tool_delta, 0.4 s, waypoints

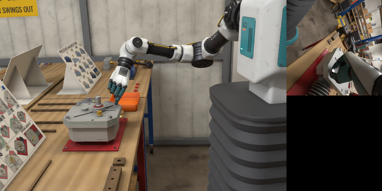R -129 422 1181, -39 92 0, 2 0 -100, 0, tips 15 36 124, 16 58 126, 7 45 63, -10 42 56, -22 41 51. Base. Camera 1442, -1 32 95, 100 4 0

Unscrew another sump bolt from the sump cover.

R500500500497501493499t501514495i502486495m500500501r499501500l501499501 B500500500
